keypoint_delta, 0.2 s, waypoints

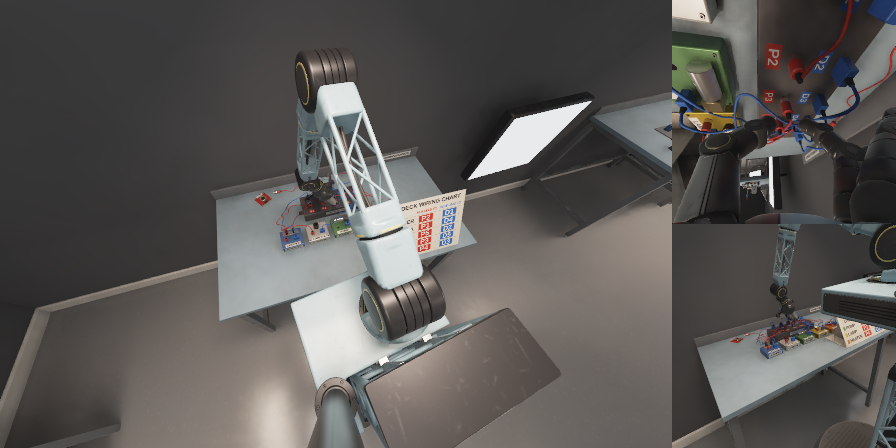R -11 920 747, 41 85 34, -42 -16 89, 29, tips 0 -22 176, 30 125 157, 0 30 178, -30 119 162. Camera 1892, 0 85 53, 100 0 0

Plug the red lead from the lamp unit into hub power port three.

R497497514499499494508507476t500503499i500500500m500490499r500505495
